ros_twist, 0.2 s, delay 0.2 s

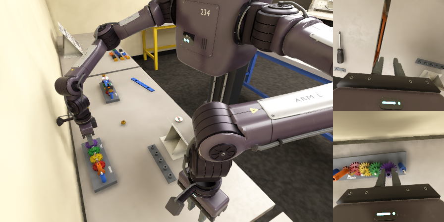R 539 -212 75, 0 -1 -100, -14 -99 0, 16. L 430 343 211, 0 0 -100, 0 -100 0, 28. Base. Camera 630 475 699, -49 -63 -60, -79 61 0

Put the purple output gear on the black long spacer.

right_twist: {linear: {x: -0.001, y: 0.001, z: -0.008}, angular: {x: 0.00, y: 0.00, z: 0.00}}
right_gripper: {position: 0.000}
left_twist: {linear: {x: -0.002, y: 0.000, z: 0.001}, angular: {x: 0.00, y: 0.00, z: 0.00}}
left_gripper: {position: 0.028}
cmd_vel: {linear: {x: 0.000, y: 0.000}, angular: {z: 0.00}}
